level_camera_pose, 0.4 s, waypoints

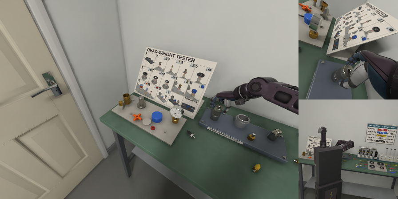R 331 414 432, 1 100 -1, -45 2 90, 45, tips 12 10 104, 20 68 105, 6 68 105, -8 34 56, -18 33 49. Base. Head -7 40. Camera 505, 0 64 77, 100 0 0
R583604358501600499455502590045t500500500i500500500m500500500r500500500l500500500 B500500500 E500500

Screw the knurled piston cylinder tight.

R583604358500600500407500535046
